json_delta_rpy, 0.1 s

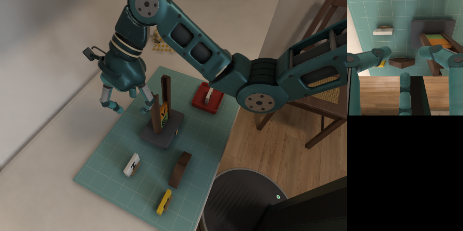R 501 240 265, 1 3 -100, -26 -97 -3, 49, tips 0 -33 152, 28 16 152, -28 16 152. Camera 216 394 664, 37 -41 -83, -74 -67 1

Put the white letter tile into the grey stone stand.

{"arm": {"position": {"x": -3.9, "y": 13.8, "z": -18.7}, "rotation": {"roll": -0.4, "pitch": 0.1, "yaw": 0.2}}}
